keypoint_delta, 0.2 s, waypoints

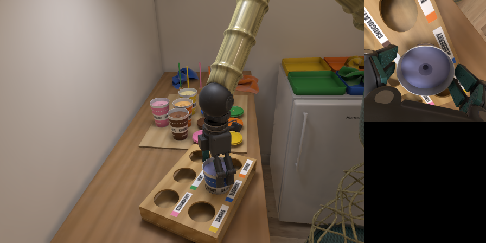R 61 525 617, 0 100 0, 26 0 -97, 104. Camera 1438, -4 49 87, 100 8 0

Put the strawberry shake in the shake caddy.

R500495500
